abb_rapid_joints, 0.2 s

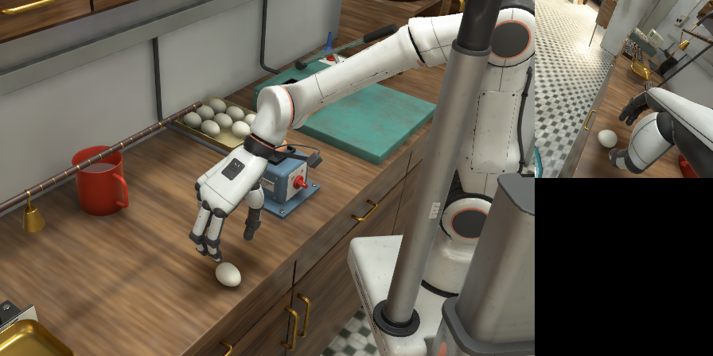R joints -68 -1 127 35 48 -100, 114 461 958, 1 -1 -100, -54 84 -1, 66, tips 21 23 177, 34 110 178, 9 110 178, -14 57 94, -30 55 85. Torso joints 487. Camera -759 553 1756, 80 -14 -59, -14 -99 6
MoveAbsJ [-68.4,-1.0,127.2,35.2,47.6,-100.4], vmax, fine, tool0;
g_MoveTo 66.2;
Set_thumb [21.3,22.8,176.6];
Set_index [33.6,110.0,177.9];
Set_middle [9.0,110.5,177.6];
Set_ring [-14.0,56.9,93.6];
Set_little [-30.4,55.5,84.7];
Set_torso [486.5];

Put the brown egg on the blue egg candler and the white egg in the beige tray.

MoveAbsJ [-68.2,1.6,126.4,36.7,49.5,-106.5], vmax, fine, tool0;
g_MoveTo 66.0;
Set_thumb [21.3,22.9,176.6];
Set_index [33.6,110.5,177.8];
Set_middle [9.0,110.9,177.7];
Set_little [-29.6,55.2,84.3];
